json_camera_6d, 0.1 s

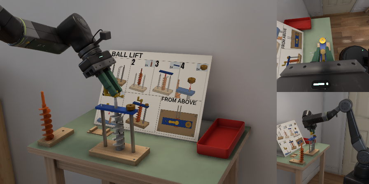R -69 -5 1064, 55 83 -3, -48 29 -83, 17. Camera 531, -5 -95 -31
{"arm": {"position": [-0.069, -0.005, 1.064], "rotation": [0.681, -0.469, -0.562, -0.481, 0.293, -0.827], "gripper": 0.017}}

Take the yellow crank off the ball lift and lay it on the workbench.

{"arm": {"position": [-0.071, -0.018, 1.059], "rotation": [0.685, -0.463, -0.562, -0.482, 0.290, -0.827], "gripper": 0.000}}
